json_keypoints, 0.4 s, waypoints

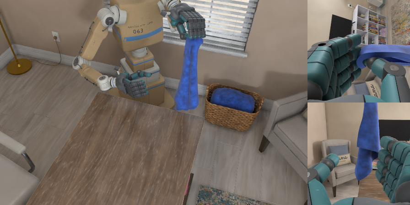R 592 -228 977, 62 75 25, 77 -64 2, 87, tips 0 -58 180, 43 54 183, 14 54 183, -14 54 183, -43 54 183. L 773 -45 1349, 95 7 -30, -26 -36 -90, 0, tips 0 16 180, 43 -5 183, 14 -5 183, -14 -5 183, -43 -5 183. Camera 1728 -751 2145, -61 31 -73, 45 89 0
{"right": {"points": [518.4, -317.8, 947.8, 551.1, -193.9, 976.5, 633.4, -262.1, 978.3], "thumb": [0.0, -58.3, 180.1], "index": [42.7, 54.4, 183.4], "middle": [14.2, 54.4, 183.4], "ring": [-14.2, 54.4, 183.4], "little": [-42.7, 54.4, 183.4]}, "left": {"points": [658.5, -53.3, 1385.5, 769.9, -48.6, 1340.0, 775.1, -41.4, 1357.9], "thumb": [0.0, 15.9, 180.3], "index": [42.7, -5.2, 183.3], "middle": [14.2, -5.2, 183.3], "ring": [-14.2, -5.2, 183.3], "little": [-42.7, -5.1, 183.2]}}

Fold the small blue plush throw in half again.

{"right": {"points": [518.1, -318.1, 947.8, 550.9, -194.2, 976.5, 633.0, -262.3, 978.3], "thumb": [0.0, -58.4, 180.3], "index": [42.7, 53.9, 183.5], "middle": [14.2, 54.9, 183.4], "ring": [-14.2, 54.3, 183.3], "little": [-42.7, 53.9, 183.5]}, "left": {"points": [658.3, -53.0, 1385.0, 769.8, -48.9, 1339.8, 775.1, -41.6, 1358.2], "thumb": [0.0, -10.2, 167.4], "index": [42.7, 5.1, 178.6], "middle": [14.2, 5.1, 178.6], "ring": [-14.2, 5.0, 178.6], "little": [-42.7, 5.1, 178.6]}}
